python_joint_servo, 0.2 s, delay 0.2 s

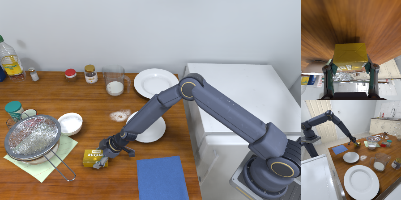R joints -6 69 25 86 -138 5 101, 637 282 45, 41 42 -81, -71 71 0, 62. Camera 219 478 884, 43 -53 -73, -73 -68 6
arm.servo_j([-0.110, 1.208, 0.443, 1.498, -2.404, 0.092, 1.764])
arm.gripper.move(0.062)

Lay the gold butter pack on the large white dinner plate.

arm.servo_j([-0.110, 1.115, 0.407, 1.545, -2.358, 0.041, 1.758])
arm.gripper.move(0.052)
